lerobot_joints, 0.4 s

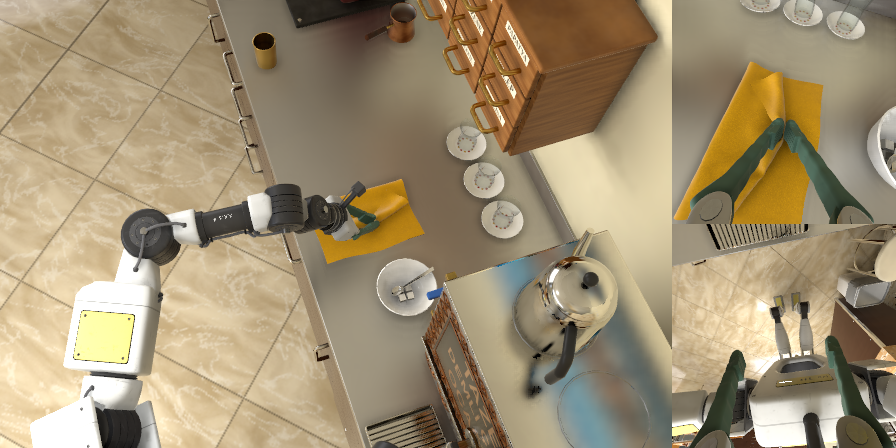R joints 170 -3 -117 62 64 115 -58, 474 35 282, -36 1 -93, 0 -100 -1, 124. L joints 151 65 -111 79 -55 -5 -69, 775 620 32, 63 8 -77, 13 -99 0, 2. Torso joints 253. Camera 473 -31 1591, 13 39 -91, 95 -31 0
{"right_j1.pos": 169.6, "right_j2.pos": -3.4, "right_j3.pos": -117.3, "right_j4.pos": 62.0, "right_j5.pos": 64.3, "right_j6.pos": 115.0, "right_j7.pos": -57.7, "right_grip.pos": 100, "left_j1.pos": 151.4, "left_j2.pos": 65.1, "left_j3.pos": -111.3, "left_j4.pos": 79.0, "left_j5.pos": -54.6, "left_j6.pos": -4.7, "left_j7.pos": -69.0, "left_grip.pos": 2, "t1.pos": 252.9}

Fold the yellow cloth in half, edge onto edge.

{"right_j1.pos": 169.6, "right_j2.pos": -3.5, "right_j3.pos": -117.3, "right_j4.pos": 62.0, "right_j5.pos": 64.3, "right_j6.pos": 115.0, "right_j7.pos": -57.7, "right_grip.pos": 100, "left_j1.pos": 151.4, "left_j2.pos": 65.1, "left_j3.pos": -111.3, "left_j4.pos": 79.0, "left_j5.pos": -54.5, "left_j6.pos": -4.6, "left_j7.pos": -69.0, "left_grip.pos": 32, "t1.pos": 252.8}
